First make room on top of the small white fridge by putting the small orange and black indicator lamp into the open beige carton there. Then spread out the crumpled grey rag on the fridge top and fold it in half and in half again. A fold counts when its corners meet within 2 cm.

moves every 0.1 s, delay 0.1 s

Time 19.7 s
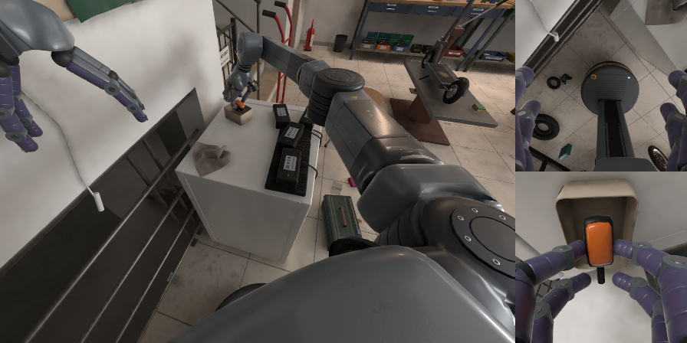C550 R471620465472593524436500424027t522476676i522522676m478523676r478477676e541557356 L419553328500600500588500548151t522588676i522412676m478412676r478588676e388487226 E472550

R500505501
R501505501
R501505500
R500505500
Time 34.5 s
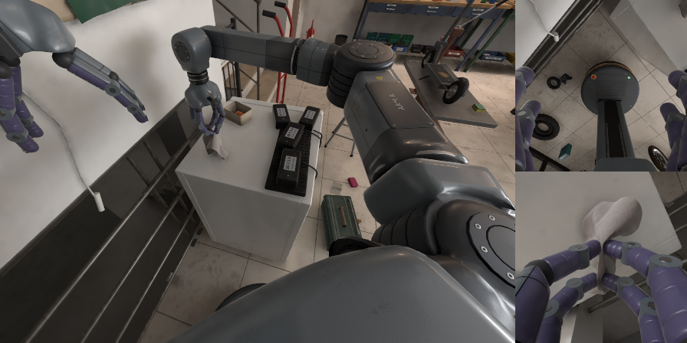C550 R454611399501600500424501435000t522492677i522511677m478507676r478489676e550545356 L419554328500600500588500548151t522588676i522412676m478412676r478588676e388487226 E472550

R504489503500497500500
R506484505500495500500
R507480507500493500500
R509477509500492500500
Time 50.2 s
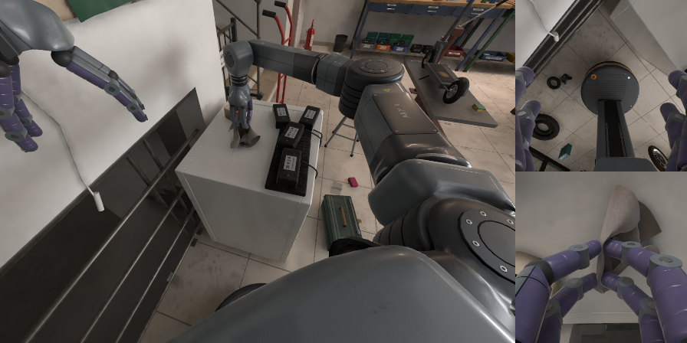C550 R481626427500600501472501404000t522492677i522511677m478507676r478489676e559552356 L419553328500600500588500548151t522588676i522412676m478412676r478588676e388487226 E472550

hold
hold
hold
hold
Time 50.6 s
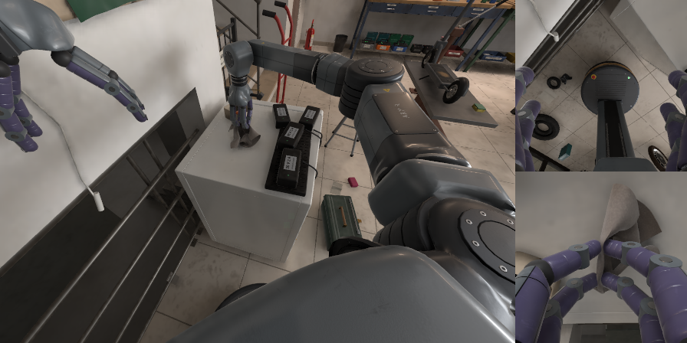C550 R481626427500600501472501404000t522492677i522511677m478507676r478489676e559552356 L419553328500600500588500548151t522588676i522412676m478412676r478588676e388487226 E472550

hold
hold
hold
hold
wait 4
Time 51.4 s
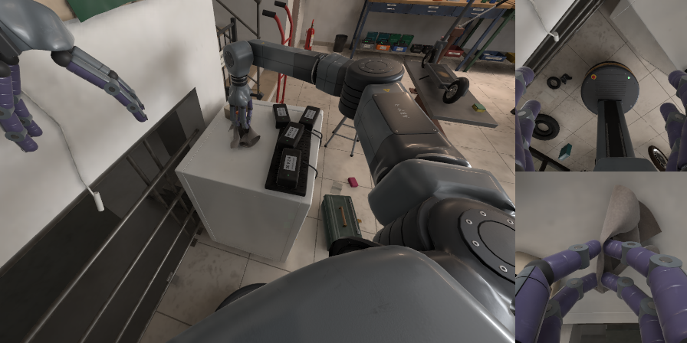C550 R481626427500600501472501404000t522492677i522511677m478507676r478489676e559552356 L419553328500600500588500548151t522588676i522412676m478412676r478588676e388487226 E472550

hold
hold
hold
hold
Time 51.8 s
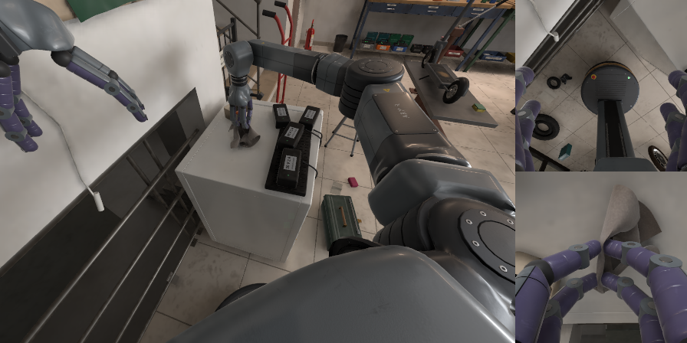C550 R481626427500600501472501404000t522492677i522511677m478507676r478489676e559552356 L419553328500600500588500548151t522588676i522412676m478412676r478588676e388487226 E472550

hold
hold
hold
hold
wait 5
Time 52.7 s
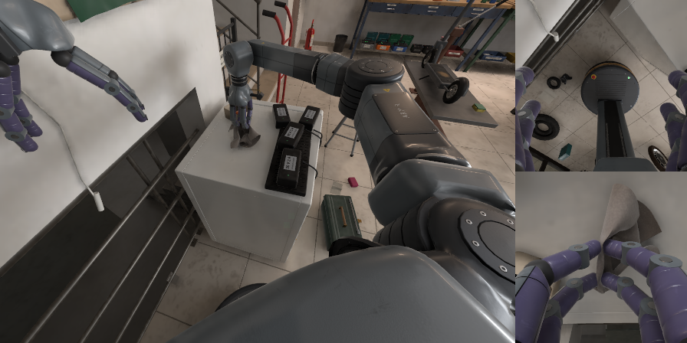C550 R481626427500600501472501404000t522492677i522511677m478507676r478489676e559552356 L419553328500600500588500548151t522588676i522412676m478412676r478588676e388487226 E472550

E506498
E524493
E553485
E586475
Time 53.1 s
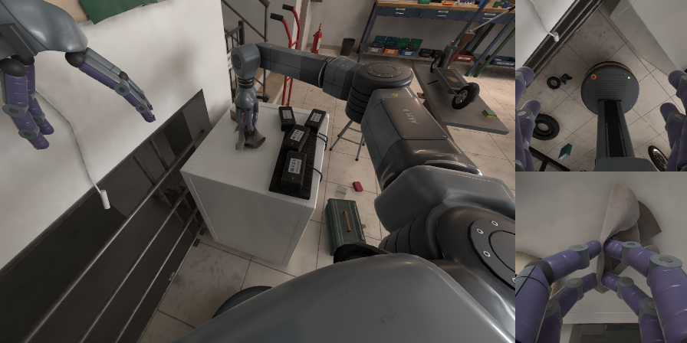C549 R492626428500600501466501406000t522492677i522511677m478507676r478489676e566552352 L424553332500600500590500543151t522588676i522412676m478412676r478588676e388487232 E475549

E615467
E635461
E645458
E643458
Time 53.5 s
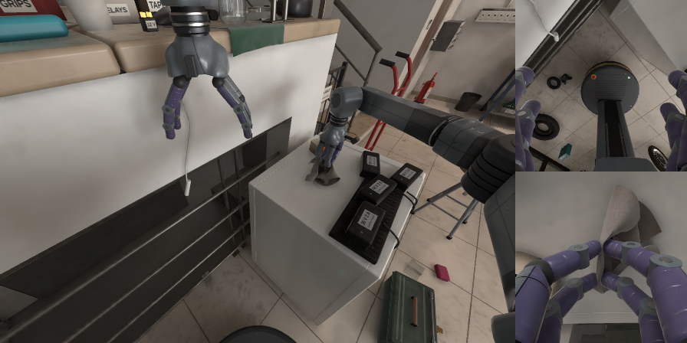C541 R586628405501600500425501434000t522492677i522511677m478507676r478489676e614554303 L480555354500600500600500494151t522588676i522412676m478412676r478588676e400490285 E504541

E631462
E608468
E577477
E543487
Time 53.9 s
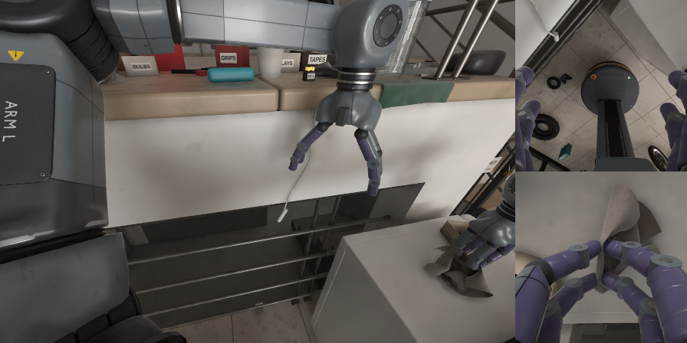C532 R663631332501600500401501484000t522492677i522511677m478507676r478489676e633557231 L547558345500600500581500442151t522588676i522412676m478412676r478588676e441492328 E536532

hold
hold
hold
hold
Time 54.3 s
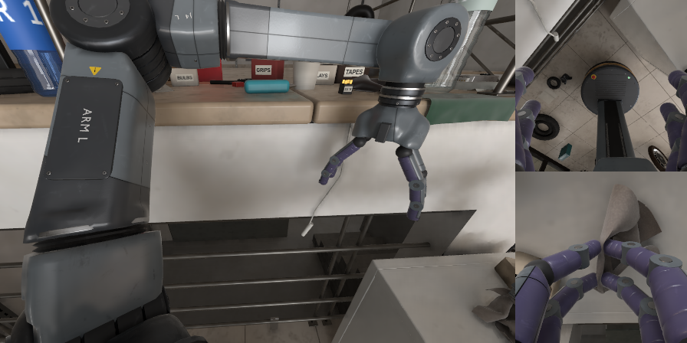C530 R673632314501600500400501494000t522492677i522511677m478507676r478489676e632557217 L558559339500600500575500434151t522588676i522412676m478412676r478588676e451493333 E542530

hold
hold
hold
hold
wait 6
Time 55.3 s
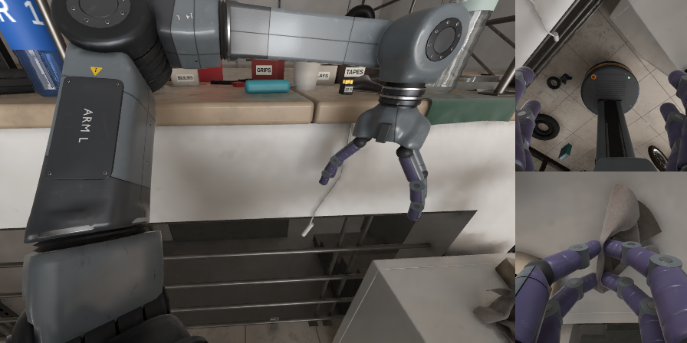C530 R673632314501600500400501494000t522492677i522511677m478507676r478489676e632557217 L558559339500600500575500434151t522588676i522412676m478412676r478588676e452493333 E542530

hold
hold
hold
hold
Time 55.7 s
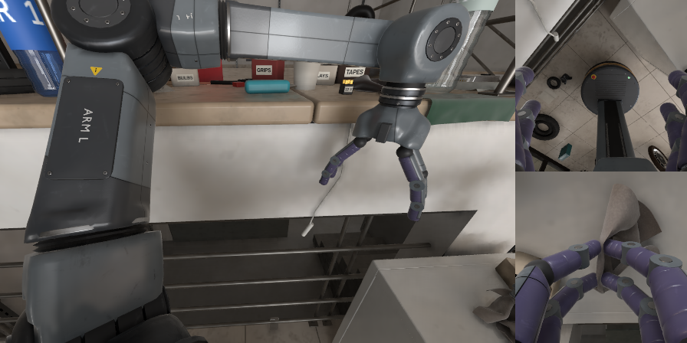C530 R673632314501600500400501494000t522492677i522511677m478507676r478489676e632557217 L558559339500600500575500434151t522588676i522412676m478412676r478588676e452493333 E542530

hold
hold
hold
hold
hold
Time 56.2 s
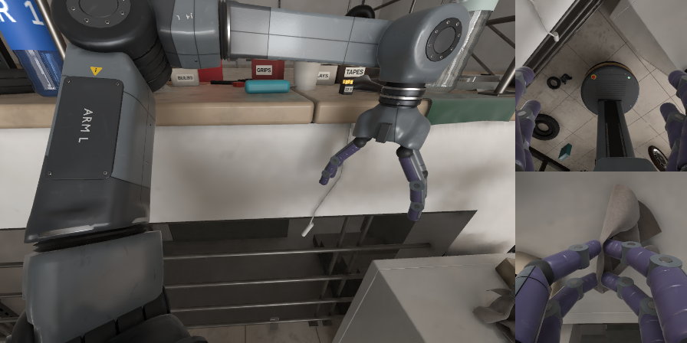C530 R673632314501600500400501494000t522492677i522511677m478507676r478489676e632557217 L558559339500600500575500434151t522588676i522412676m478412676r478588676e452493333 E542530

hold
hold
hold
hold
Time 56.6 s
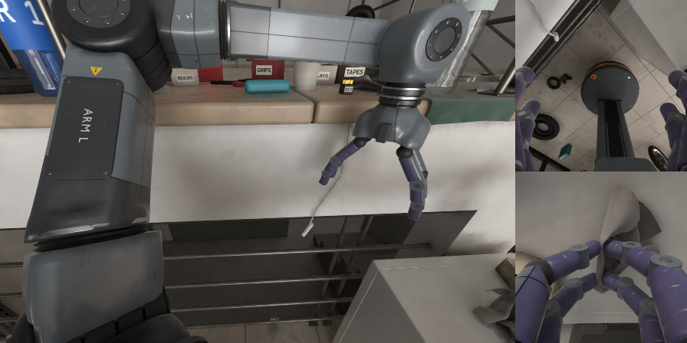C530 R673632314501600500400501494000t522492677i522511677m478507676r478489676e632557217 L558559339500600500575500434151t522588676i522412676m478412676r478588676e452493333 E542530

hold
hold
hold
hold
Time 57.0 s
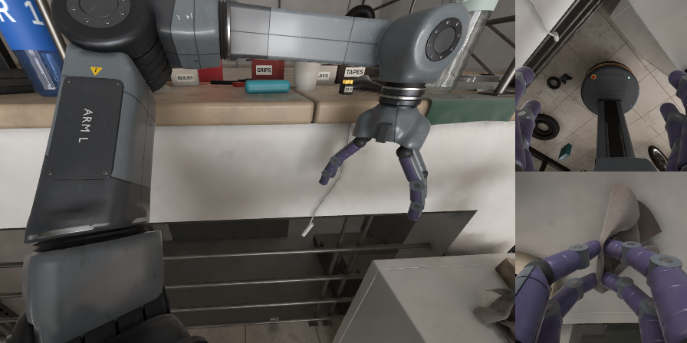C530 R673632314501600500400501494000t522492677i522511677m478507676r478489676e632557217 L558559339500600500575500434151t522588676i522412676m478412676r478588676e452493333 E542530

hold
hold
hold
hold
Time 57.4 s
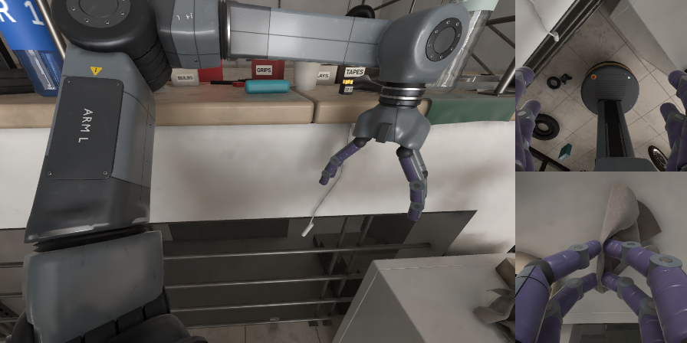C530 R673632314501600500400501494000t522492677i522511677m478507676r478489676e632557217 L558559339500600500575500434151t522588676i522412676m478412676r478588676e452493333 E542530

hold
hold
hold
hold
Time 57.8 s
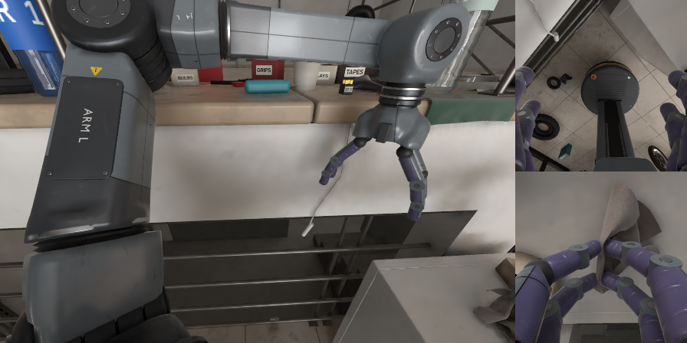C530 R673632314501600500400501494000t522492677i522511677m478507676r478489676e632557217 L558559339500600500575500434151t522588676i522412676m478412676r478588676e452493333 E542530

hold
hold
E494501
E472504
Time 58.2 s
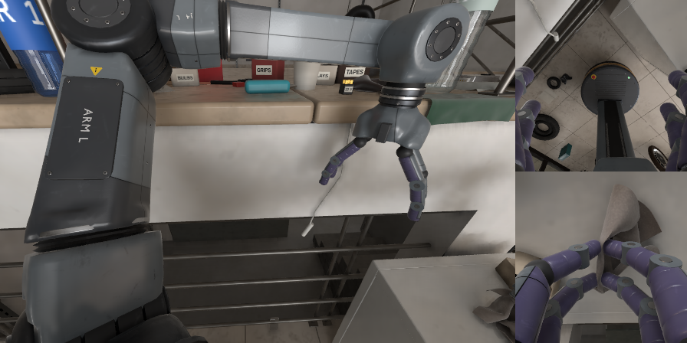C530 R673632314501600500400501494000t522492677i522511677m478507676r478489676e632557217 L558559339500600500575500434151t522588676i522412676m478412676r478588676e452493333 E542530

E439509
E407513
E385516
E380516
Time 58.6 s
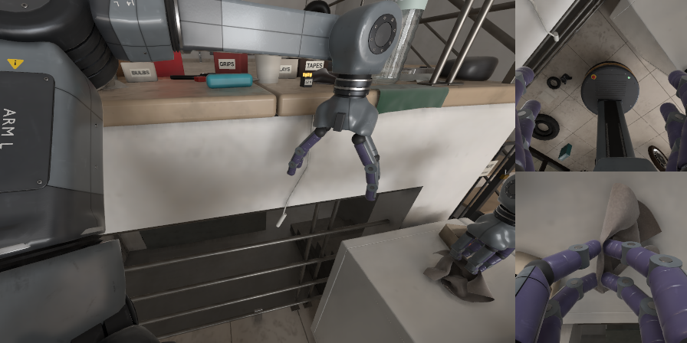C532 R651631350501600500404501473000t522492677i522511677m478507676r478489676e632557246 L534558349500600500587500451151t522588676i522412676m478412676r478588676e431492321 E530532

E392514
E420511
hold
hold
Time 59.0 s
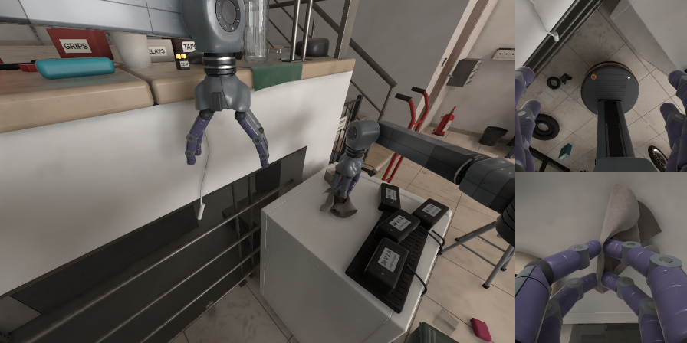C535 R580630408501600500427501431000t522492677i522511677m478507676r478489676e611556306 L476557353500600500600500497151t522588676i522412676m478412676r478588676e398491280 E502535

hold
hold
hold
hold
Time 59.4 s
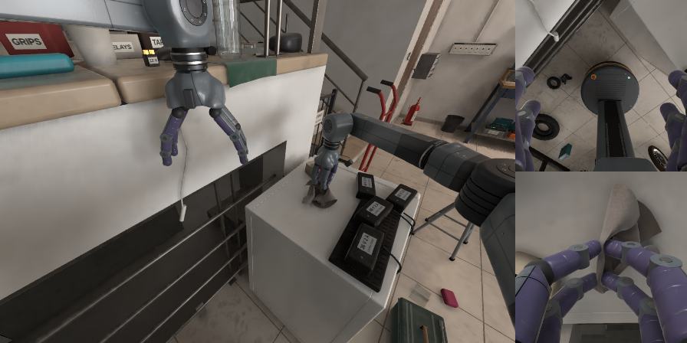C536 R568630413500600500432501426000t522492677i522511677m478507676r478489676e606556314 L468557351500600500600500504151t522588676i522412676m478412676r478588676e395491273 E498536

hold
hold
hold
hold
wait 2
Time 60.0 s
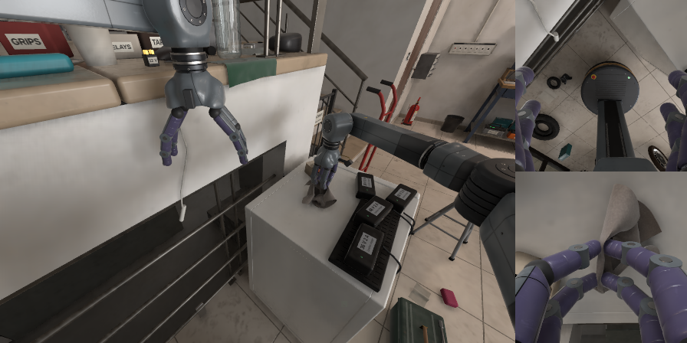C536 R567630413500600500432501426000t522492677i522511677m478507676r478489676e606556314 L468557351500600500600500504151t522588676i522412676m478412676r478588676e395491273 E498536

hold
E486507
E462519
E439530
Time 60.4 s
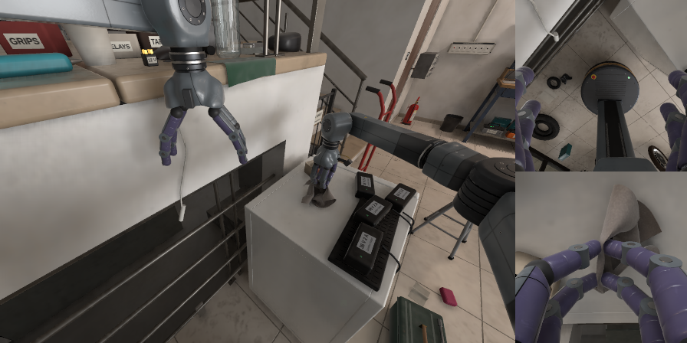C536 R565630414500600500433501425000t522492677i522511677m478507676r478489676e605556315 L466557351500600500600500505151t522588676i522412676m478412676r478588676e394491272 E497536

E432534
E447526
hold
hold
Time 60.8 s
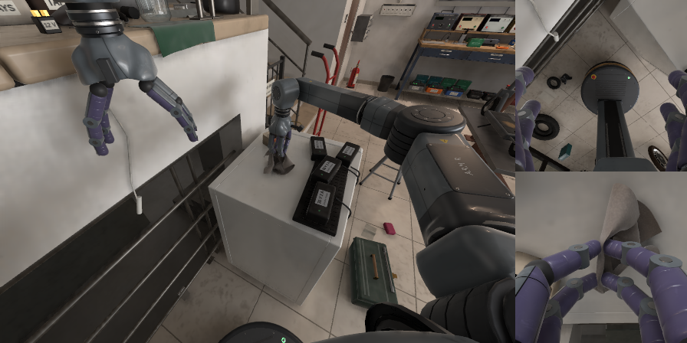C544 R517628426500600501455501411000t522492677i522511677m478507676r478489676e580553341 L437555340500600500595500531151t522588676i522412676m478412676r478588676e388489245 E482544

hold
hold
hold
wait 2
R502501501
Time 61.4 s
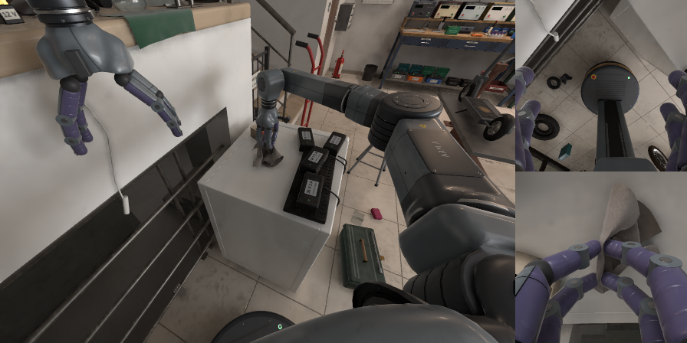C545 R508627427500600501459501409000t522492677i522511677m478507676r478489676e575553345 L433554337500600500594500535151t522588676i522412676m478412676r478588676e388489241 E480545

R505503502
R508505504
R510506506
R511507506
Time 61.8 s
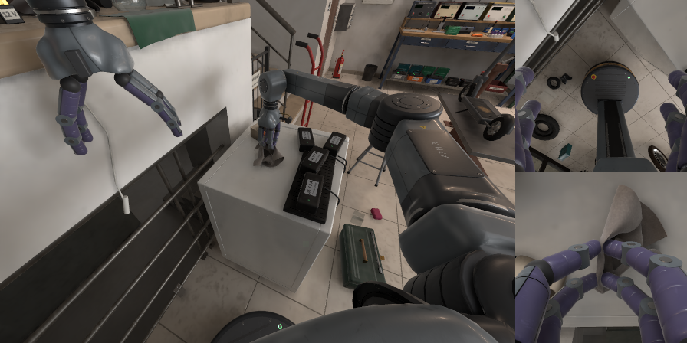C545 R511629428500600500459501409000t522492677i522511677m478507676r478489676e576554345 L433554337500600500594500535151t522588676i522412676m478412676r478588676e388489241 E480545

R511507504
R510508503
R508510503
R506511502
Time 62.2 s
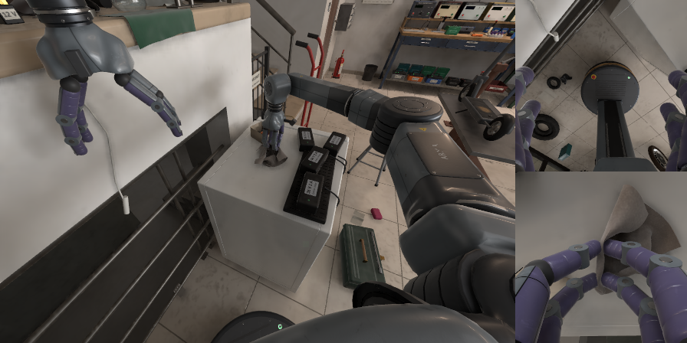C545 R515633430500600500459500409000t522492677i522511677m478507676r478489676e577555344 L433554337500600500594500535151t522588676i522412676m478412676r478588676e388489241 E480545

R505511502
R503509502
R502507500
hold
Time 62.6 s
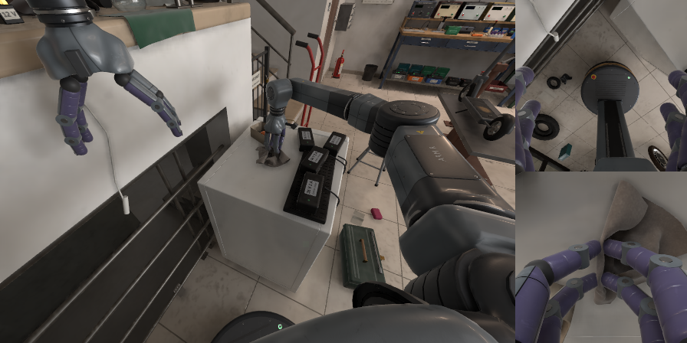C545 R517637431500600500459500409000t522492677i522511677m478507676r478489676e577557344 L433554337500600500594500535151t522588676i522412676m478412676r478588676e388489240 E480545

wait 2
Rt500517492i500476488m500478489r500521490
Rt500504496i500490494m500492494r500509495
R500500500t500487499i500509498m500512499r500490499
Rt500479500i500518500m500521500r500482501
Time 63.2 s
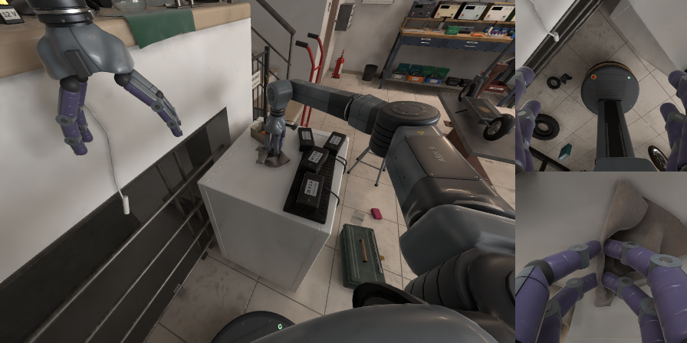C545 R517638431500600501459501409000t522492676i522511676m478508676r478489676e577558344 L433554337500600500594500535151t522588676i522412676m478412676r478588676e388489240 E480545

Rt500479500i500521501m500523501r500479501
Rt500489500i500513501m500514501r500488501
Rt500497500m500505500
Ri500501500
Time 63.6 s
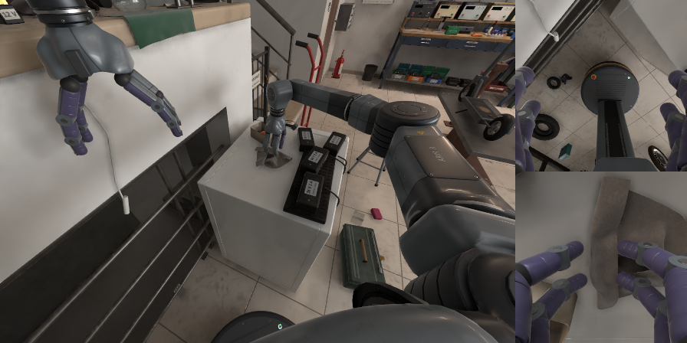C545 R517638431500600501459501409039t522470676i522529676m478529676r478471676e577558344 L433554337500600500594500535151t522588676i522412676m478412676r478588676e388489241 E480545

hold
hold
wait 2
R501495502
R502490504
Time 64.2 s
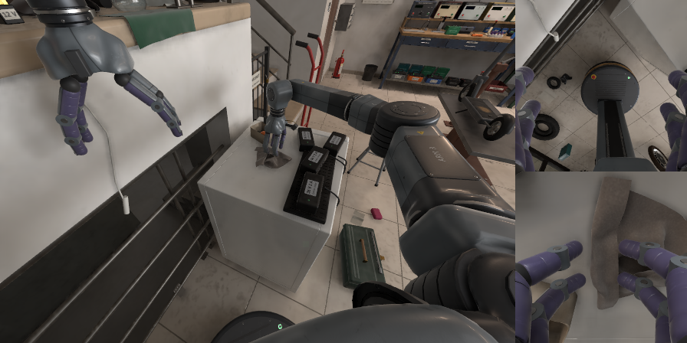C545 R518638431500600500459501409040t522470676i522530676m478530676r478470676e577558344 L433554337500600500594500535151t522588676i522412676m478412676r478588676e388489240 E480545

R503486505
R504483505
R504480505
R503480503
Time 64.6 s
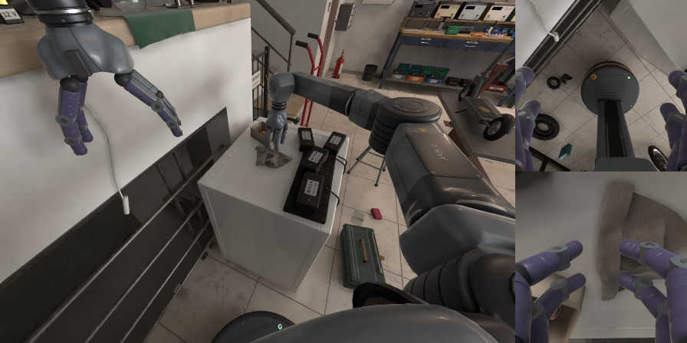C545 R519631433500600501459501409040t522470676i522530676m478530676r478470676e577556344 L433554337500600500594500535151t522588676i522412676m478412676r478588676e388489240 E480545

R502479500
R502478498
R502478496e505488498
R502478494
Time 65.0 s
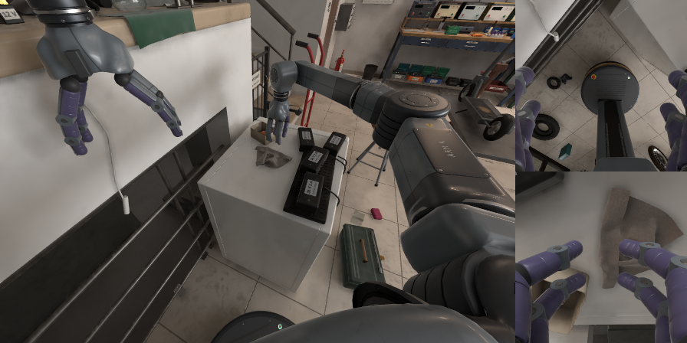C545 R520622433500600501459501409040t522470676i522530676m478530676r478470676e578552344 L433555337500600500594500535151t522588676i522412676m478412676r478588676e388489240 E480545

R502480493
R503483492
R503485494
R502490494
